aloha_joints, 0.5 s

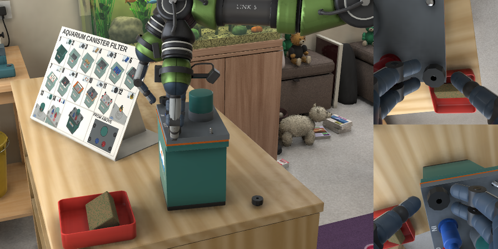R joints -11 34 61 -3 -60 -170, 731 -90 213, -11 5 -99, -99 -5 11, 33, tips 0 -26 145, 12 25 146, -12 25 147. L joints -17 40 51 -33 -95 -77, 709 85 212, 4 -13 -99, 6 99 -12, 34, tips 0 26 146, 12 -25 147, -12 -25 146. Torso joints 845. Base. Camera 736 1124 672, -5 -91 -40, -100 6 -2
[-0.294, 0.697, 0.897, -0.577, -1.657, -1.345, 0.27, 0.000, 0.026, 0.146, 0.012, -0.025, 0.147, -0.012, -0.025, 0.146, -0.197, 0.602, 1.063, -0.046, -1.049, -2.963, 0.27, 0.000, -0.026, 0.145, 0.012, 0.025, 0.146, -0.012, 0.025, 0.147, 0.845, 0.000, 0.000, 0.000]

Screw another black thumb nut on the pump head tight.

[-0.293, 0.673, 0.933, -0.586, -1.580, -1.491, 0.11, 0.000, 0.014, 0.144, 0.012, -0.013, 0.145, -0.012, -0.012, 0.145, -0.205, 0.605, 1.052, -0.145, -1.066, -2.772, 0.13, 0.000, -0.013, 0.143, 0.012, 0.014, 0.145, -0.012, 0.015, 0.145, 0.845, 0.000, 0.000, 0.000]
